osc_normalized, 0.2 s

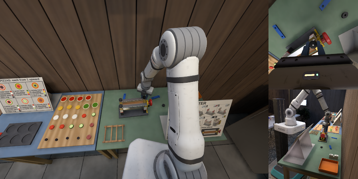R 489 184 148, 0 0 -100, -20 -98 0, 25. Base. Camera 0 166 810, 64 13 -76, 20 -98 0

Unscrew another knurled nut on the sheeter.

[-0.001, 0.002, 0.000, -0.004, -0.001, -0.021, 0.36, 0.000, 0.000, 0.000]
